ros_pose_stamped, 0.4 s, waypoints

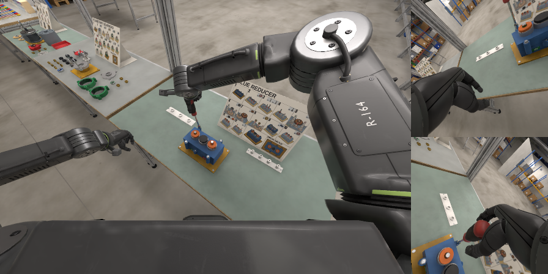R 562 63 1145, 0 0 -100, 100 -6 0, 56, tips 13 5 104, 20 74 106, 5 73 105, -8 34 56, -18 32 50. L 421 324 1042, 0 0 -100, -99 17 0, 10, tips 13 -24 105, 13 -56 106, 5 -37 62, -9 -34 55, -18 -33 50. Base. Head 0 56. Camera 125 3 1551, 56 0 -83, 0 -100 0
right_pose: {position: {x: 0.5617, y: 0.0635, z: 1.1448}, orientation: {x: 0.729, y: 0.685, z: 0.001, w: 0.002}}
right_gripper: {position: 0.0557}
right_thumb: {thumb_x: 0.0129, thumb_y: 0.0052, thumb_z: 0.1042}
right_index: {index_x: 0.0199, index_y: 0.0736, index_z: 0.1057}
right_middle: {middle_x: 0.0051, middle_y: 0.0733, middle_z: 0.1053}
right_ring: {ring_x: -0.0082, ring_y: 0.0338, ring_z: 0.0559}
right_little: {little_x: -0.0181, little_y: 0.0323, little_z: 0.0497}
left_pose: {position: {x: 0.4212, y: 0.3240, z: 1.0421}, orientation: {x: 0.645, y: -0.764, z: -0.001, w: 0.001}}
left_gripper: {position: 0.0099}
left_thumb: {thumb_x: 0.0130, thumb_y: -0.0237, thumb_z: 0.1050}
left_index: {index_x: 0.0127, index_y: -0.0557, index_z: 0.1057}
left_middle: {middle_x: 0.0054, middle_y: -0.0367, middle_z: 0.0623}
left_ring: {ring_x: -0.0085, ring_y: -0.0339, ring_z: 0.0553}
left_little: {little_x: -0.0181, little_y: -0.0332, little_z: 0.0497}
base: {forward: 0.0000, left: 0.0000, turn_left: 0.000}
head: {pan: 0.000, tilt: 0.976}

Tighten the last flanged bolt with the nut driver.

right_pose: {position: {x: 0.5618, y: 0.0631, z: 1.1447}, orientation: {x: 0.729, y: 0.685, z: 0.001, w: 0.002}}
right_gripper: {position: 0.0296}
right_thumb: {thumb_x: 0.0130, thumb_y: 0.0199, thumb_z: 0.1042}
right_index: {index_x: 0.0199, index_y: 0.0614, index_z: 0.1057}
right_middle: {middle_x: 0.0051, middle_y: 0.0593, middle_z: 0.1053}
right_ring: {ring_x: -0.0083, ring_y: 0.0336, ring_z: 0.0554}
right_little: {little_x: -0.0178, little_y: 0.0325, little_z: 0.0498}
left_pose: {position: {x: 0.4212, y: 0.3243, z: 1.0421}, orientation: {x: 0.644, y: -0.765, z: 0.001, w: 0.002}}
left_gripper: {position: 0.0096}
left_thumb: {thumb_x: 0.0135, thumb_y: -0.0229, thumb_z: 0.1050}
left_index: {index_x: 0.0126, index_y: -0.0554, index_z: 0.1057}
left_middle: {middle_x: 0.0053, middle_y: -0.0360, middle_z: 0.0617}
left_ring: {ring_x: -0.0086, ring_y: -0.0339, ring_z: 0.0550}
left_little: {little_x: -0.0181, little_y: -0.0333, little_z: 0.0497}
base: {forward: 0.0000, left: -0.0004, turn_left: 0.001}
head: {pan: -0.002, tilt: 0.976}
